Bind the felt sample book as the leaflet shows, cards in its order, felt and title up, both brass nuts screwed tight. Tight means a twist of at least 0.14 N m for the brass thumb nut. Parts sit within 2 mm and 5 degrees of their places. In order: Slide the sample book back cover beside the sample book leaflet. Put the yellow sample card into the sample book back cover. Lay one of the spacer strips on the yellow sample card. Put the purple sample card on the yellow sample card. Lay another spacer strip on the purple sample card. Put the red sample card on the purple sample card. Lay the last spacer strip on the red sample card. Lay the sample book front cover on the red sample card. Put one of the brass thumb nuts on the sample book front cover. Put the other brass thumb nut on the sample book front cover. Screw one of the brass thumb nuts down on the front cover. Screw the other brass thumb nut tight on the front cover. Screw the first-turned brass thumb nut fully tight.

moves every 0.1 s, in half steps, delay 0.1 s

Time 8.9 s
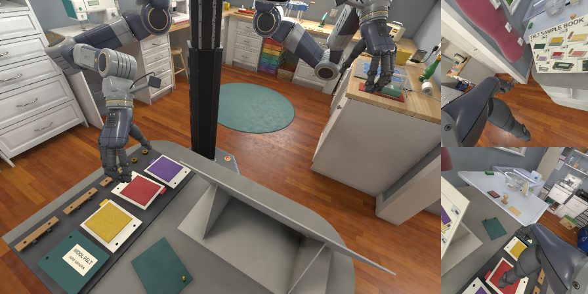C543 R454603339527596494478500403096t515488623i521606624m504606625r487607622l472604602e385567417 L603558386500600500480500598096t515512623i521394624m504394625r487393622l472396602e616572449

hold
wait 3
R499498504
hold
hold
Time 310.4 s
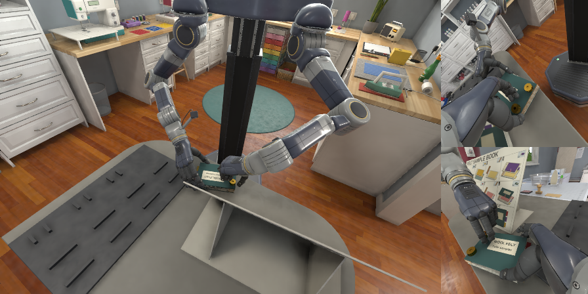C543 R497644366568572486488492401092t518500624i521614619m501601627r487615617l472612597e435612472 L522641356501600500585499448036t515480624i523430625m507429625r490459562l479461556e608585378

L502500502498410500500r500500502l500500502
L500500502500414500500
L500500500500416500500r500500501
L500500500500416500500
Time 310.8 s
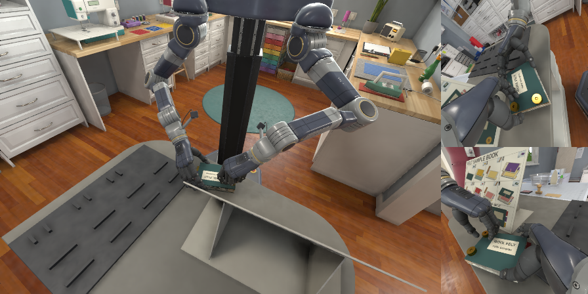C543 R497644366568572486488492401092t518500624i521614619m501601627r487615617l472612597e435612472 L522641356501600500597499523034t515478624i523429625m507429625r490460565l479461559e620589387

L502500500500416502500
L502500500500410502500
L502500498500402500500
L500500498500396498500e419558509
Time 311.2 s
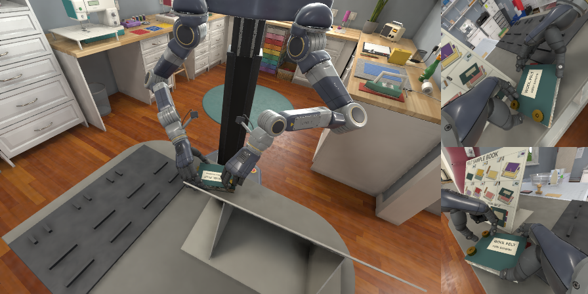C543 R497644366568572486488492401092t518500624i521614619m501601627r487615617l472612597e435612472 L522641356499600501564500577034t515478624i523429625m507429625r490460566l479461560e614602394

L502500498500394498500e407542497
L504502501499394496500e398530489
L504502503501396496500e393518486
L503500505500418498500e417508488
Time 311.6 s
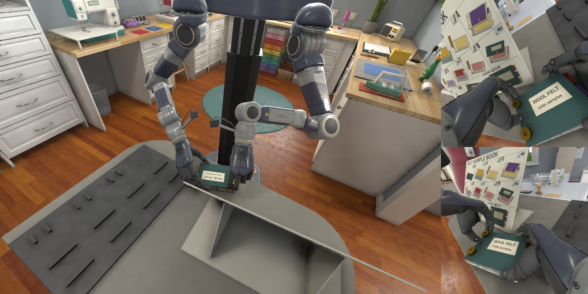C543 R497644366568572486488492401092t518500624i521614619m501601627r487615617l472612597e435612472 L522641355499600500501500600034t515478624i523429625m507429625r490460566l479461560e599608393

L503500505500460498500
hold
hold
L502500502500500498500
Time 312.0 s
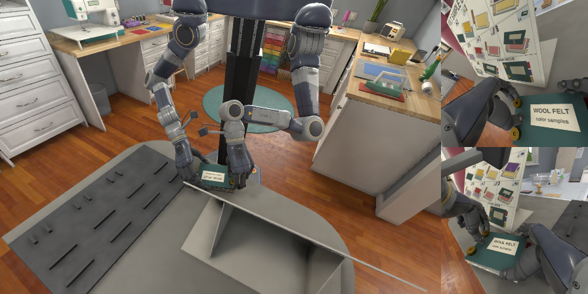C543 R497644366568572486488492401092t518501624i521614619m501601627r487615617l472612597e435612472 L523641355499600500464500593034t515478624i523429625m507429625r490460566l479461560e589610392

hold
hold
L499498494
L500498488
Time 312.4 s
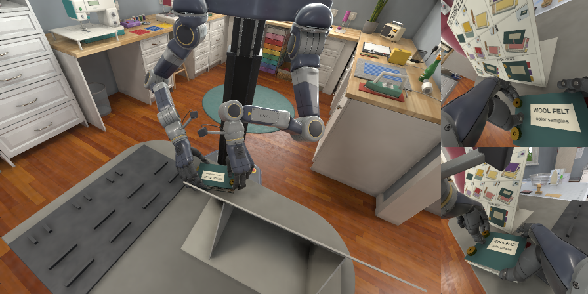C543 R497644366568572486488492401092t518501624i521614619m501601627r487615617l472612597e435612472 L523641355500600500464500593034t515478624i523429625m507429625r490460566l479461560e588609391

L500498492
hold
hold
L502498500
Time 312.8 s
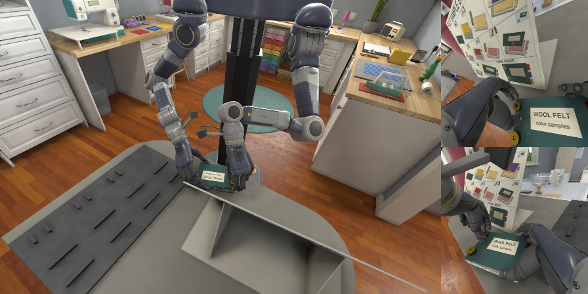C543 R497644366568572486488492401092t518501624i521614619m501601627r487615617l472612597e435612472 L522641354500600500464500593034t515478624i523429625m507429625r490460566l479461560e588609391

Lt500496500i500504500m500505500
Lt500488500i500512500m500512500
L500500502i500512500m500512500
Lt499493500i500506500m500506500
L502500502500508500500t500499499i500500499m500501499
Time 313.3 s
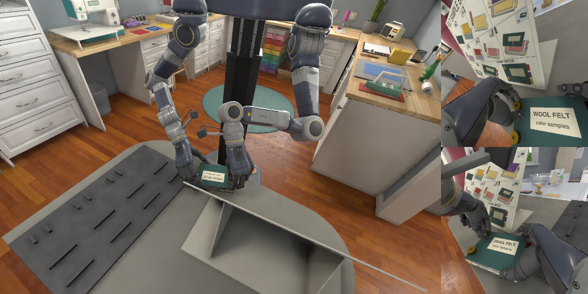C543 R497644366568572486488492401092t518501624i521614619m501601627r487615617l472612597e435612472 L522641353500600500464500593016t515470625i524439626m507439626r490460566l479461560e588609391

L502500502500544500500t501495498i500502499m499502498r500500499l500500499
L500500500500582500500t501490496i499505498m499505497r500500497l501500497e579494511
L500500500500598502500m500504498e597482512
L502500502500602502500t499490497m500504498r500500497l501500497e596472508
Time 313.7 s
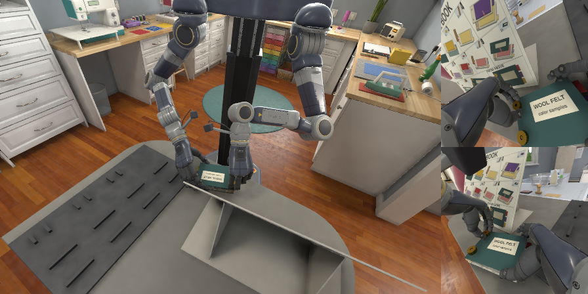C543 R497644366568572486488492401091t519501624i521614619m501601627r487615617l472612597e435612472 L522642353500600500514500599014t516469624i523439625m506440625r490460563l479461557e602607393

L501500504500604500500r500500497l500500497e589458501
L499500504500604500500e576444488
L499500504502598502500i499505498m500505498r500500497l500500498e557434476
L499500504502592502500r500500497l500499498
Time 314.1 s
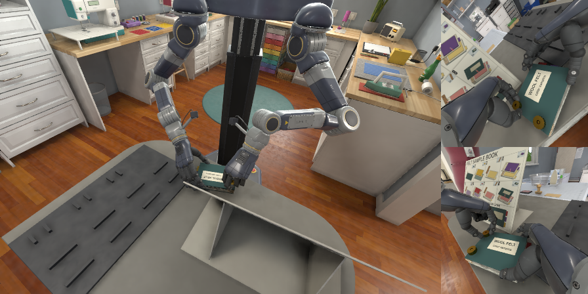C543 R497644366568572486488492401092t518501624i521614619m501601627r487615617l472612597e436612472 L522642353501600500573499569014t515469623i523439625m506440625r490460561l479461555e615600392

L499500504502586500500
L499500504500584500500
L499500504500586502500r500499498l500499498
L499498504502588502500
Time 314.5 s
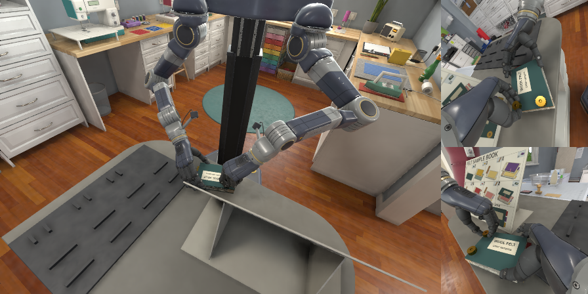C543 R497644366568572486488492401092t518501624i521614619m501601627r487615617l472612597e435612472 L522642353501600500599499511014t515469624i523440624m506440624r490460558l479460553e619587385

L501498504502592500500
L501498504500598500500i500504499r499498499l500499499
L501498506500602502500e415476455
L501500506500604502500e404468458
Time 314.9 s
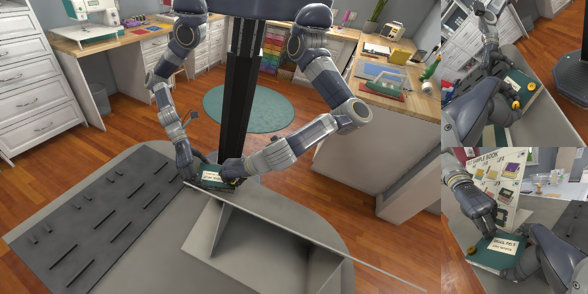C543 R497644366568572486488492401092t518501624i521614619m501601627r487615617l472612597e435612472 L522642354500600500577500437014t515469624i524440624m506440624r490458556l478458551e604583375

L501500504500604500500e395468464
L501500504500604498500e389468473
L501500504500604498500e392468482
L502500502500604500500e398470493
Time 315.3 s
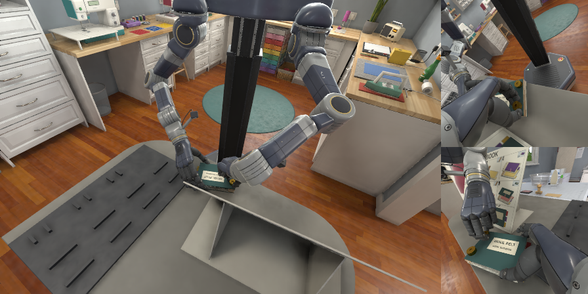C543 R497644366568572486488492401092t518501624i521614619m501601627r487615617l472612597e435612472 L522642354500600500511500401014t515469624i524440624m506441624r490458556l478458551e582576369

L502498502500578500500t500489497m500503499r500499500
L502498502498536498500
hold
hold
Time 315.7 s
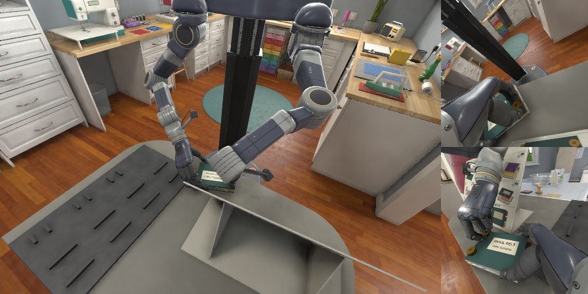C543 R497644366568572486488492401092t518501624i521614619m501601627r487615617l472612597e435612472 L522641354500600500476500403014t516469624i524440625m506440625r490457556l478458550e572574369

L504500503t500493498i499503499m500503499
L504498503500494500500t500498500i500501500m500501500
L502498502500456500500t500501500i500499500m500499500
L502500502498416500500t500502500i500498500m500498500e573522502
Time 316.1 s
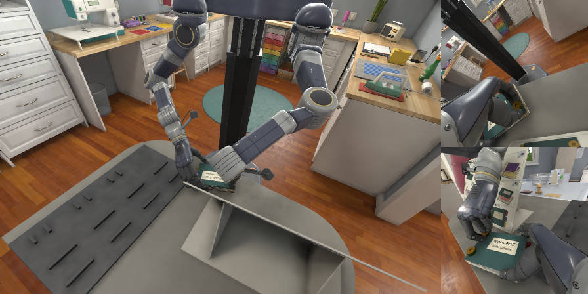C543 R497644366568572486488492401092t518501624i521614619m501601627r487615617l472612597e435612472 L522641354500600500489500401016t515470624i524439625m506440625r490457556l478458550e576575369

L502500500498400500500t500503500i500496500m500496500e596526508
L502498500500396502500t501504500i500495500m500494500e605532518
L502498500500394502500t501507500i500492500m500491500r500500503l500501501e607534528
L500498500500394502500t500505500r500503506l501502505e603532538
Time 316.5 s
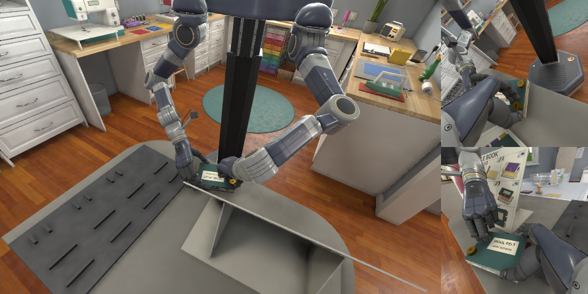C543 R497644366568572486488492401092t518501624i521614619m501601627r487615617l472612597e435612472 L522641354501600500561499421027t516475624i524433625m506433625r490457557l478458551e597581373

L500500500500396502500t499502500r500501504l500502504e596528542
L502498500500396502500r500502506l501501506e585522545
L502498500500400500500r500501505e570512540
L500498502500408500500r500502503l501500504e550518538
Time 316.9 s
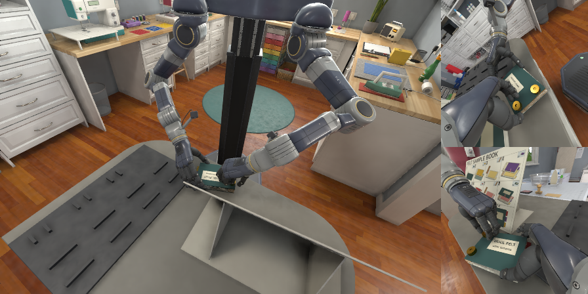C543 R497644366568572486488492401092t518501624i521614619m501601627r487615617l472612597e435612472 L522641354501600500599499486033t515478624i524430625m506429625r490460564l479461557e615585382

L500498502500414502500i500499500r500500502l500500502e531534538
L500500502500416502500e516538536
L502500502500416500500e498542530
L502498500498414498500
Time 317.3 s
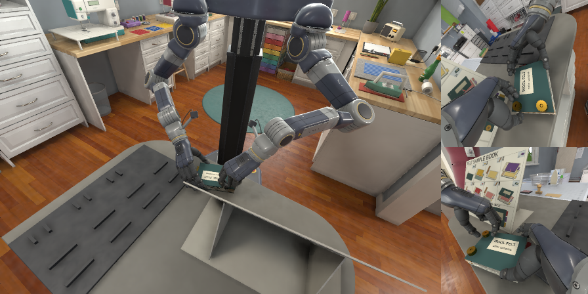C543 R497644366568572486488492401092t518501624i521614619m501601627r487615617l472612597e435612472 L522641354500600501591500540033t515478624i524429625m506429625r490460566l479461559e620591388

L502500498498406498500
L500500498500400500500
L502500500500396500500e419552507
L504500503500394498500e406536492
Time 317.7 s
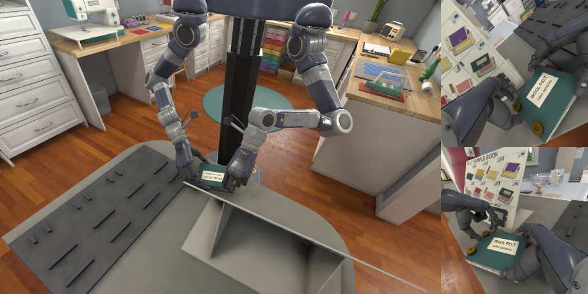C543 R497644366568572486488492401092t518501624i521614619m501601627r487615617l472612597e435612472 L522641353499600501543500590034t515478624i524429625m506429625r490460566l479461559e612603394

L502500500498394498500e397522487
L502502502501396496500e395510484
L503502505501430496500
L503500505501472496500
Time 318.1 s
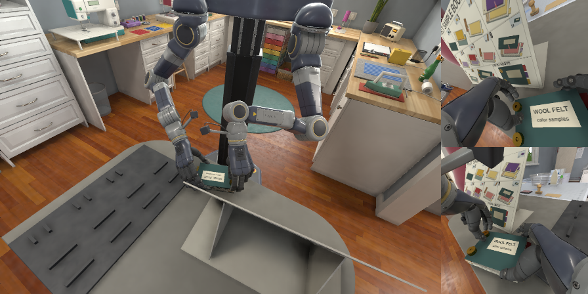C543 R497644366568572486488492401092t518501624i521614619m501601627r487615617l472612597e435612472 L522641354499600500467500594034t515477624i524429625m506429625r490460566l479461559e589609392

L504500503500494498500
hold
Rt499501500m501493500
Rm500497500e494496497
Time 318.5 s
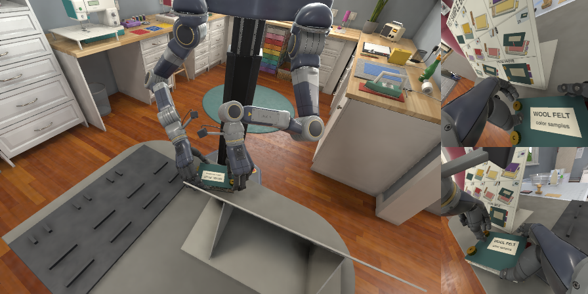C543 R497644366568572486488492401092t518500624i521614619m501601627r487615617l472612597e435612472 L522641354500600500464500593034t515477624i524429625m506429625r490460566l479461559e588609391

Rt500499500m500501500e487492493
Rt500499500i500502499m500503500r500502499l500502498
Rt500498500i500504498m500504499r500504497l500503497e485492493
Rt500497500i500505496m500504498r500505497l500505496
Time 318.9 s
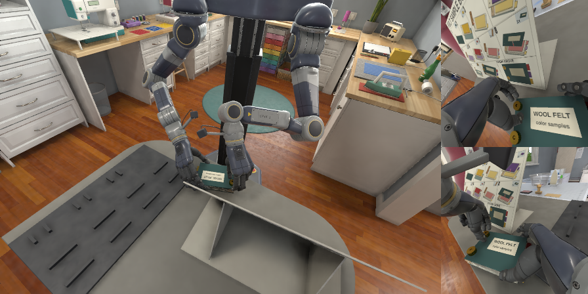C543 R497644366568572486488492401096t518498624i521615618m501604627r487617616l472614595e433611471 L522641354500600500465500593034t515477624i524429625m506429625r490460566l479461559e588609391

R502498502t499486497i500511491m501512492r500510492l498508492
Rt498481493i500510492m502512492l498508492
Rt497486495i500506496m503509495r501503497l499504496
Rt498494497i500499501m502501500r500498502l501499501
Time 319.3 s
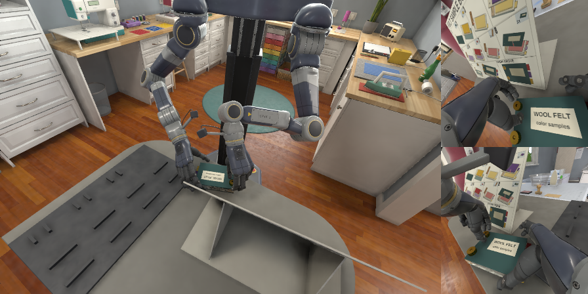C543 R497644366568572485488491401096t517480619i521626610m503617619r487626609l470622587e432610471 L522641354500600500465500594034t515477624i524429625m506429625r490460566l479461559e588609391

R502494500i500495504m501497502r500495504l502496504
R502486500i500494505r500493505l501495505
R504482501500504500500t502501500i500494505r500493505l501495505
R506484499500506498500i500494505r500494504l500495505e508504501
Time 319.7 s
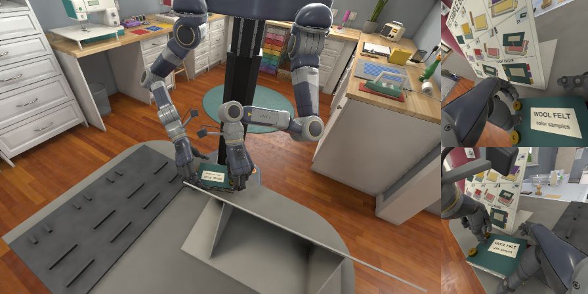C543 R497642366568572485488492401096t516479618i521621615m503614620r488620614l471618592e432610470 L522641354500600500465500594034t515477624i524429625m506429625r490460566l479461559e588609391

R504490499498504498500i500494504l500495505e500500498
R502496500e498500498
Re500500498
hold
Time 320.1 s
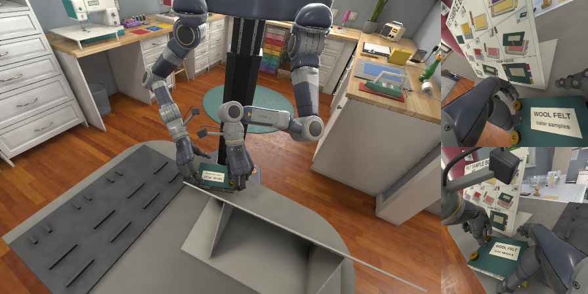C543 R498641365568571483485491402096t517480619i521614619m503614621r488615617l471612597e433611471 L522641354500600500465500593034t515477624i524429625m506429625r490460566l479461559e588609391

Rt502496499m500498502
Rt503502502m500493501
Rt501509504m500493501
Rt496505502m500493501
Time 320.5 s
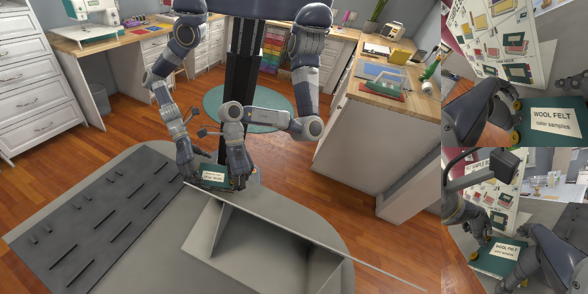C543 R498641365568571483485491402096t520481620i521614619m504608622r488615617l471612597e433611471 L522641354500600500465500594034t515477624i524429625m506429625r490460566l479461559e588609391

Rt496506502m500494501
Rm500494501
Rt500503501m500494501
Rt500503501m500495501
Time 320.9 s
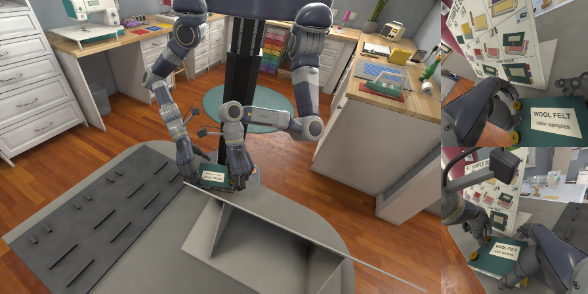C543 R498641365568571483485491402096t516487622i521614619m504601623r488615617l471612597e433611471 L522641354500600500465500594034t515477624i524429625m506429625r490460566l479461559e588609391

Rt500503501m500495501
Rt500503501m500495501
Rt501503501m500495501
Rt501504501m500495501
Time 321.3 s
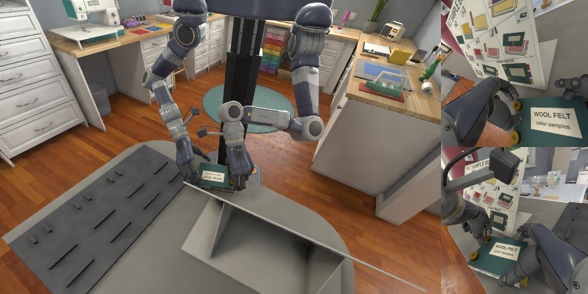C543 R498641365568571483485491402096t516490623i521614619m504596624r488615617l471612597e433611471 L522641354500600500465500594034t515477624i524429625m506429625r490460566l479461559e588609391

Rt501504501m500495501
Rt500501500
Rt501507501m500494500
Rt501512502m500494500
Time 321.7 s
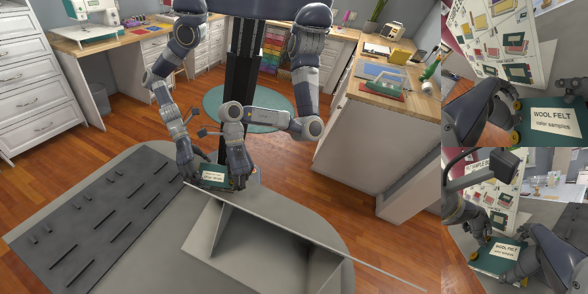C543 R498641365568571483485491402092t517495624i521614619m504589625r488615617l471612597e433611471 L522641354500600500465500594034t515477624i524429625m506429625r490460566l479461559e588609391

Rt501513502m500494500
Rt501512501m500495500
Rt501508500m500495500
Rt501507500m500496500
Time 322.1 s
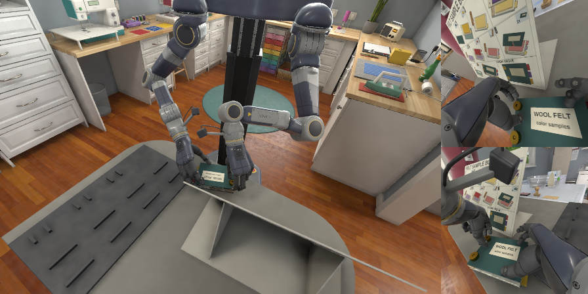C543 R498641365568571483485491402073t519510626i521614619m504582625r488615617l471612597e433611471 L522641354500600500465500594034t515477624i524429625m506429625r490460566l479461559e588609391

Rt501507499
Rt501508499
hold
hold
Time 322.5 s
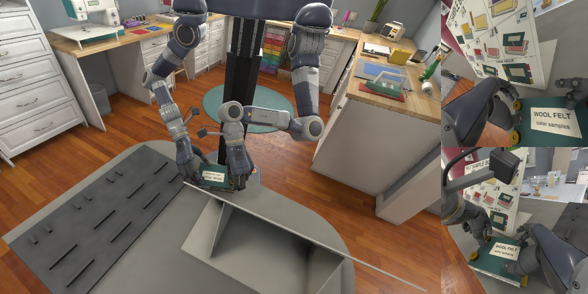C543 R498641365568571483485491402064t520518625i521614619m504579625r488615617l471612597e433611471 L522641354500600500465500594034t515477624i524429625m506429625r490460566l479461559e588609391

R500502502494500501500e493494503
R497504504487500502500e487488506
R499506506487500504500e484486507
R501508506489500502500e487488504
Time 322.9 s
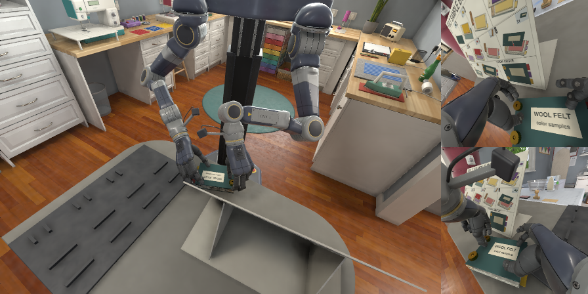C543 R497642366567571478485484402062t520520625i521614619m504579625r488615617l471612597e431609472 L522641354500600500465500593034t515477624i524429625m506429625r490460566l479461559e588609391

R501510504m500499500e494494501
R502512502t499501499e498500498
Re500502498
R502512502t497500500
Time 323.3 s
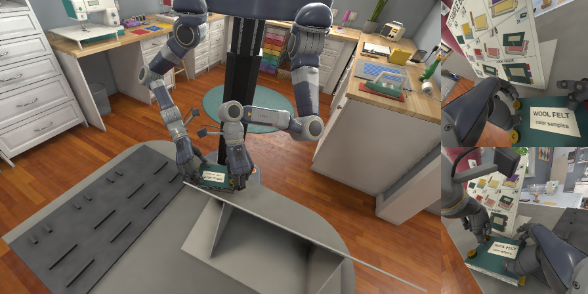C543 R497642366567570476485481403060t522521624i521614619m505580625r487615617l471612597e430608472 L522641354500600500465500594034t515477624i524429625m506429625r490460566l479461559e588609391

R502510502502500502500t497498500
R502510502t496497501m498498501
Rt495496501
Rt495497501
Rt495497501 Li500499500
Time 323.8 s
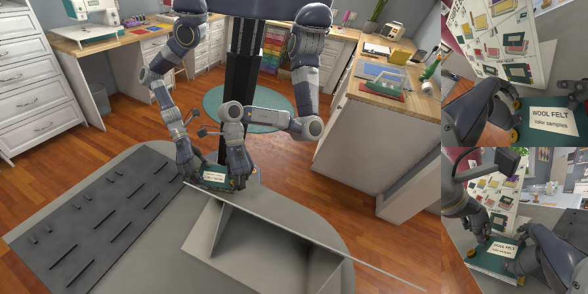C543 R497642366567570475485481403061t521521624i521614619m504579626r487615617l471612597e430608473 L522641354500600500465500594034t515477624i524429625m506429625r490460566l479461559e588609391

Rm499499500 L502500498t500491500i500507500m500508500
Rm499500499 L505502495t500489500i500510500m500511500
Rt494497500 L505502493t500489500i500510500m500511500
Rt495498500m500501499 L503502496t500497500i500503500m500505500
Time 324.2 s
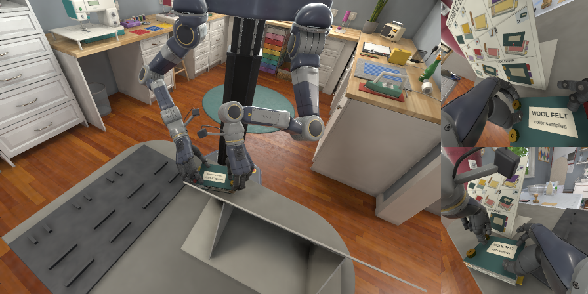C543 R497642366567570476485481403061t521520625i521614619m504579625r487615617l471612597e430608473 L523641353500600500464500593018t515469624i524436625m506437625r490460566l479461559e588609391

Rm500501500 L500500500500526500500t500503500i500503500m500499500
Rt496498500m501500501 L500502502500568500500t500499499i500499500m500501499e565496510
Rt495499499m500498501 L500502502500596500500t501493499i499502500m500504499r500500499l500500499e593488514
Rm500497501 L502500502500604500500t501488497i499504499m500507498r500500497l500500497e597478512
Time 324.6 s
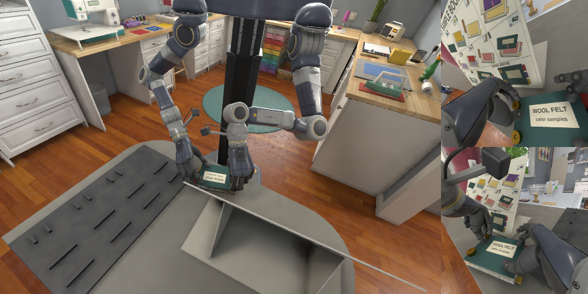C543 R497642366567570476485481403061t521521625i521614619m504580625r487615617l471612597e430608472 L522642353500600500487500599016t515469624i524438625m506438625r490460566l479461559e595609392

Rm499497501 L500500502500604500500t501488497i499505499m500506498l501500497e591466505
L497500504500604502500t500489497i499505499m500506498r500500497e581452493
Rt497498501m499499500 L497500504502598502500i499504499r500500497l501499498e565440482
Rt497499502m498500500 L499502504502592500500r500500497l501499498
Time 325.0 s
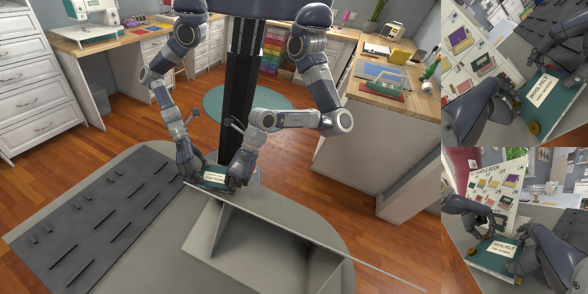C543 R497642366567570476485481403060t520521623i521614619m504578626r487615617l471612597e430608473 L523641353501600500567500574007t516463623i523442625m506440625r490460563l479461556e617598391

L497500504500588502500t500491497i500503499m500507497r500500497l500500498
Rm500502500 L499500504500586502500r500500497l500500498
Rt496497500m500502500 L500500502502586500500m500508497r500499497l500500498
L500500502502586500500l500499498
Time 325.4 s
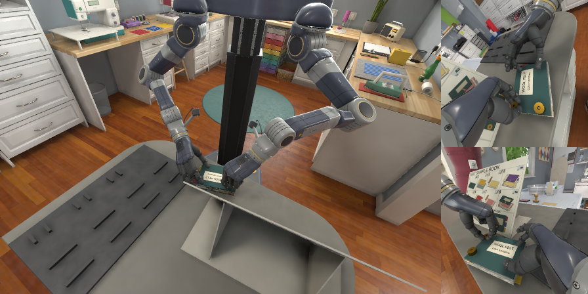C543 R497642366567570476485481403059t521522625i521614619m504579625r487615617l471612597e430608473 L523641353501600500598499518005t518462623i523445624m505439626r491460559l478460554e618587384

Rt495495500 L497502504502590502500l500499498
Rt494494500m500500501 L499502504500596502500r499499499
Rt494495500m500499501 L500502502500602500500l500499499
Rt494496500m499498501 L500502500500604500500r499499499e405468454
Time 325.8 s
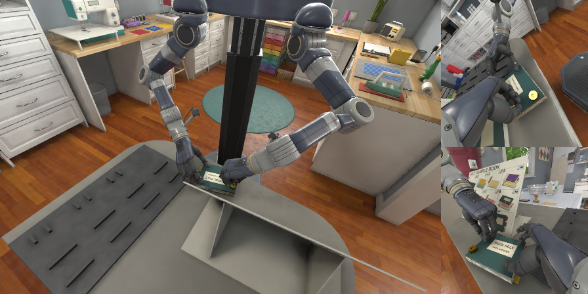C543 R497642366567570476485481403062t521520624i521614619m505581625r487615617l471612597e430608473 L522641353500600500587500451000t517456621i523444624m506446623r490459557l478459551e605585377

Rt495498500m499497500 L500500502500604500500i499502500r500499499e398462458
Rt494500500m498496500 L502498502500604500500t498511504i500498502m501494503r500502509l501503508e392464467
Rt494501501m498496499 L502498502500604498500t498512504i500499501l502504507e392468480
Rt495501501 L504500503500604498500r500501508l501502506e396470489
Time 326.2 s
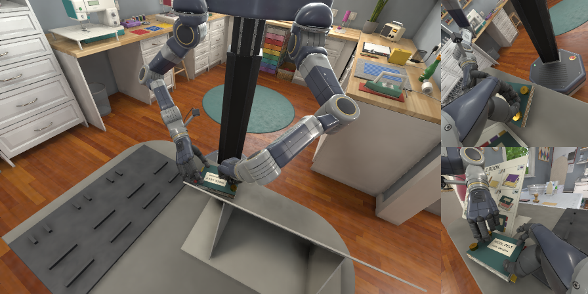C543 R497642366567570476485481403062t520520624i521614619m504579626r487615617l471612597e430608473 L522642353499600500537500407000t517455621i523444625m506447623r490459558l478459553e589579371

Rm499498499 L504500501500592498500t498508502l501500503e415474498
Rt495498501m499500500 L502500500500552500500
Rt495496501m500502501 L502500500498518500500t499503501
Rt496495500m501503501 Lt501500500
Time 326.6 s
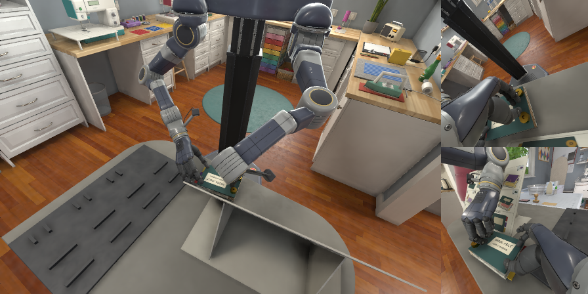C543 R497642366567570476485481403058t519523625i521614619m503578625r487615617l471612597e430608473 L522641354499600500476500403009t514466625i523442625m506442625r490460566l479461560e573574369

Lt501498500
Rt496495499
hold
Rm499499501 L502502502
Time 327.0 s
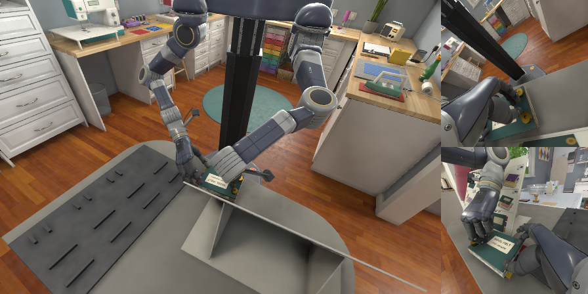C543 R497642366567570476485481403061t520521624i521614619m505580625r487615617l471612597e430608473 L522641354500600500475500403008t515465625i523443625m506442625r490460566l479461560e573574369

Rm498498500
Rt496496500
Rm498497500
Rm498497500 L502502500
